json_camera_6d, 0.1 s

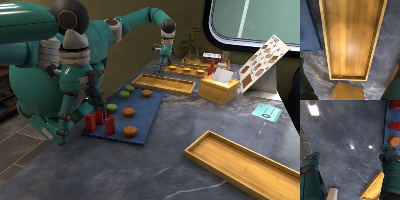R -162 51 510, -4 89 46, 33 -42 84, 126, tips 0 -75 146, 12 74 147, -12 74 147. L 82 -158 1152, -4 89 46, 34 -42 84, 126, tips 0 101 126, 12 -100 130, -12 -101 130. Base. Camera 472, 4 -89 -46
{"right": {"position": [-0.162, 0.051, 0.510], "rotation": [-0.943, -0.184, 0.279, 0.332, -0.420, 0.844], "gripper": 0.126, "thumb": [0.000, -0.075, 0.146], "index": [0.012, 0.074, 0.147], "middle": [-0.012, 0.074, 0.147]}, "left": {"position": [0.082, -0.158, 1.152], "rotation": [-0.939, -0.192, 0.284, 0.340, -0.421, 0.840], "gripper": 0.126, "thumb": [0.000, 0.101, 0.126], "index": [0.012, -0.100, 0.130], "middle": [-0.012, -0.101, 0.130]}, "base": [0.000, 0.000, 0.000]}

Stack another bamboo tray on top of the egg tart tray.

{"right": {"position": [-0.162, 0.051, 0.510], "rotation": [-0.943, -0.184, 0.279, 0.332, -0.420, 0.844], "gripper": 0.126, "thumb": [0.000, -0.075, 0.146], "index": [0.012, 0.074, 0.147], "middle": [-0.012, 0.074, 0.147]}, "left": {"position": [0.080, -0.136, 1.164], "rotation": [-0.939, -0.190, 0.286, 0.341, -0.421, 0.841], "gripper": 0.126, "thumb": [0.000, 0.101, 0.126], "index": [0.012, -0.101, 0.130], "middle": [-0.012, -0.101, 0.129]}, "base": [0.000, 0.000, 0.000]}
